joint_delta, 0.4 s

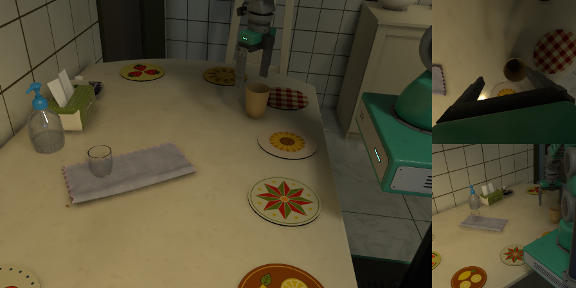R joints 34 11 32 88 -1 48 1, 454 -264 899, 2 0 -100, -57 -82 -1, 108. Torso joints 542. Camera 454 792 1357, 7 -83 -55, -99 -12 5

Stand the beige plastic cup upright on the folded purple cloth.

R534502498499508513489500
